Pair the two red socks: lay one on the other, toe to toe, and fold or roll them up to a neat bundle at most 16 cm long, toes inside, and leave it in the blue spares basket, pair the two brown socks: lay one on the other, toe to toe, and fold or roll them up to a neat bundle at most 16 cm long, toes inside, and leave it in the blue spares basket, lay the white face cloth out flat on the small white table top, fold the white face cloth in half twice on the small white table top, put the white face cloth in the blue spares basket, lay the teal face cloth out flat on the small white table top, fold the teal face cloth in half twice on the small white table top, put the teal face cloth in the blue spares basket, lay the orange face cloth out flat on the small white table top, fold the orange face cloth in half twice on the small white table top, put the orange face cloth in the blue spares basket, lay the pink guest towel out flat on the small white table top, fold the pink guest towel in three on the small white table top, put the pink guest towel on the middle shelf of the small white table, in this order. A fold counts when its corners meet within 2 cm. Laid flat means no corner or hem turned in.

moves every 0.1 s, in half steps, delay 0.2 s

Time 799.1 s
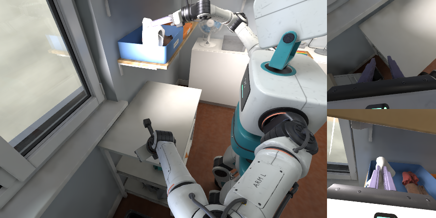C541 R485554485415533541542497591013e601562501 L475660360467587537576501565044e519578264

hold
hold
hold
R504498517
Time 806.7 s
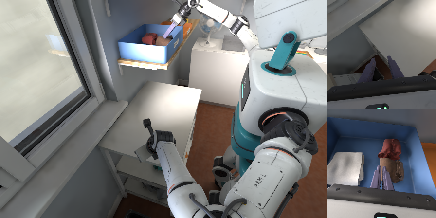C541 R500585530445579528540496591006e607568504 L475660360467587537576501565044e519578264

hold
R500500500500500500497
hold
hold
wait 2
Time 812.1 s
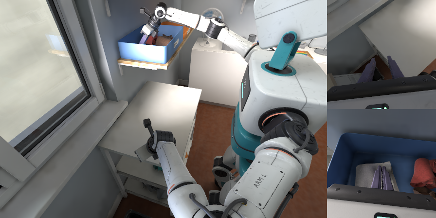C541 R457595512449582525539496592004e565565483 L475660360467587537576501565044e519578264

hold
hold
R500502502
R500496502502500504504
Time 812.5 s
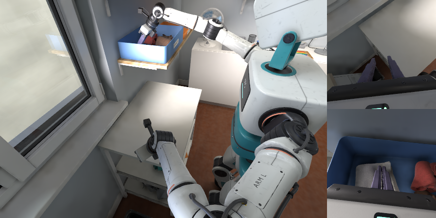C541 R456595512449582525539496592004e564565481 L475660360467587537576501565044e519578264

R502486502505500511500
R507476507506500517508
R517466510510500523500
R531466513510500523519
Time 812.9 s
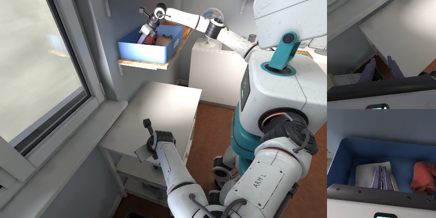C541 R457592513443577528539496592004e569565486 L475660360467587538576501565044e519578264

R542476519506498517500
R547484527503498510511
R549492531501500508500
R549498529500500502514
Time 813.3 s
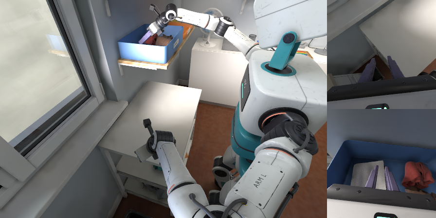C541 R464587516434568532539495592032e582566495 L475660360467587538576501565044e519578264

R549504527498500496500
R546508521497500492508
R538508516495500489500
R525506509495500489500
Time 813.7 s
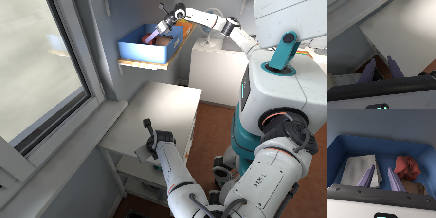C541 R475587522433567532540496592056e593568501 L475660360467587538576501565044e519578264

R512504505
hold
hold
hold
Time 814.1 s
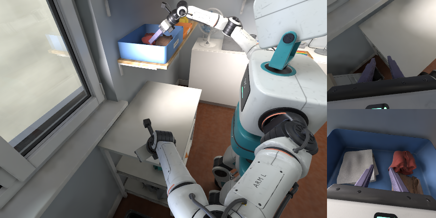C541 R480588524437572530539496592056e596568501 L475660360467587537576501565044e519578264

R496502496494496497503
R495504489486492497495
R493508487480488496500
R494512485478486496500
R494514485476486495500
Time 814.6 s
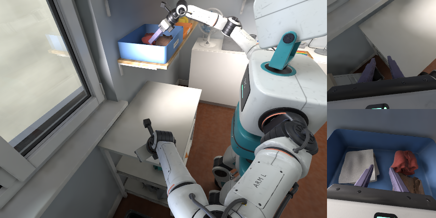C541 R479589523437575522535502593059e593568501 L475660360467587537576501565044e519578264

R497518490476488495500
R497518494480490496500
R498514496484494496500
R498506498492496497500
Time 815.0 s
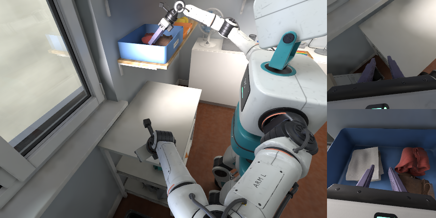C541 R478592521438579505527516595051e590569500 L475660360467587537576501565044e519578264

R500502498
hold
hold
R502504498
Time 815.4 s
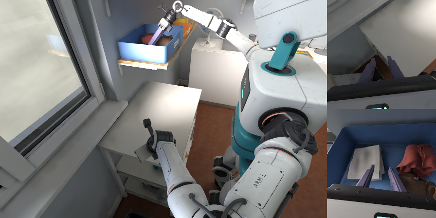C541 R477594520440580497524522595051e587570499 L475660360467587537576501565044e519578264

R503508492
R501508490
R497502488
R495500487
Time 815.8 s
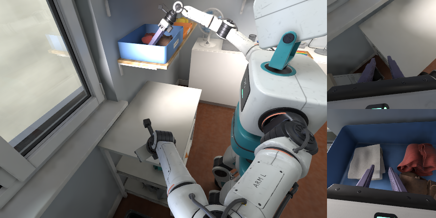C541 R478594519440580497524522595051e588570499 L475660360467587537576501565044e519578264

R495500489
R499496492
R499492492
R499486492
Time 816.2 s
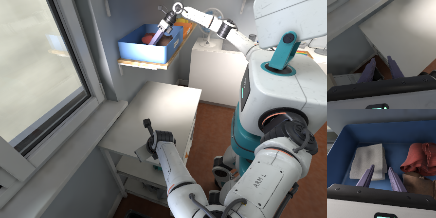C541 R477595517440580497524522595051e588571499 L475660360467587537576501565044e519578264

R499482490
R499482488
R500486486
R500490486
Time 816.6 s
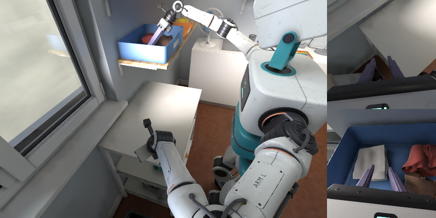C541 R477592515440580497524522595051e588569499 L475660360467587537576501565044e519578264

R499492488
hold
hold
R500500500
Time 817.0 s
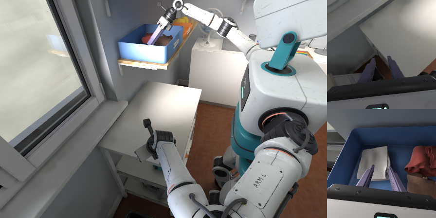C541 R476589512440580497524522595051e587568498 L475660360467587537576501565044e519578264

hold
R500500498
R506504497
R513506495
R513506495
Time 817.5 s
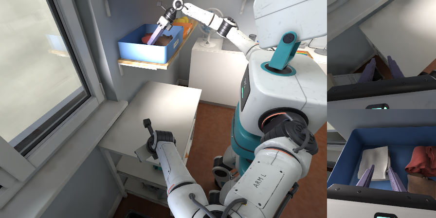C541 R477589512440580497524522595051e588568499 L475660360467587537576501565044e519578264

R513502495
R512502497
R512502497
R515502496e517496506
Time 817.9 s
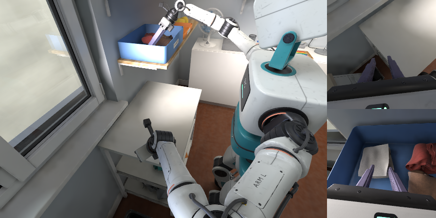C541 R479590511440580497524522595051e591569500 L475660360467587537576501565044e519578264

R514500498
hold
hold
hold
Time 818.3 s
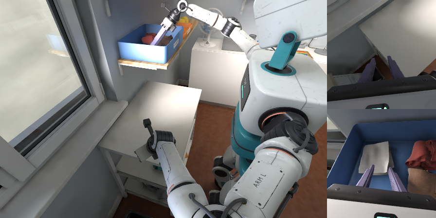C541 R482591510440580497524522595051e594569501 L475660360467587538576501565044e519578264

R500500498500500500491
hold
hold
hold
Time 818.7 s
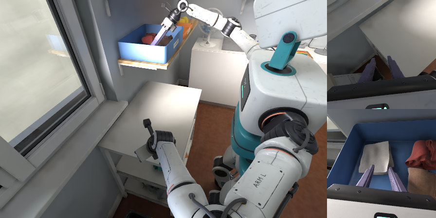C541 R482591510440580497524522595051e594569501 L475660360467587537576501565044e519578264

hold
hold
R500500502500500500491
R502500504
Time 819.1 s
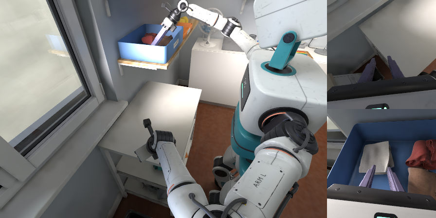C541 R482591510440580497524522595042e595569501 L475660360467587537576501565044e519578264

R502500504500500500491
R501502508
R501502508500500500491
R501502508
